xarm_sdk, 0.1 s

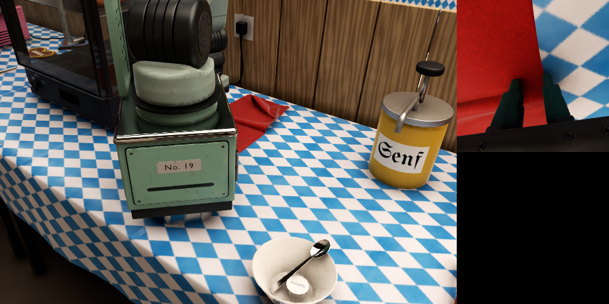R 104 361 17, 0 0 -100, -71 71 0, 28. Camera -2 -694 573, 12 82 -55, 99 -14 0
arm.set_servo_cartesian([104.3, 360.6, 16.9, -180.0, -0.1, -134.9])
arm.set_gripper_position(253)

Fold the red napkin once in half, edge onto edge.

arm.set_servo_cartesian([104.7, 361.6, 12.9, -180.1, 0.0, -135.0])
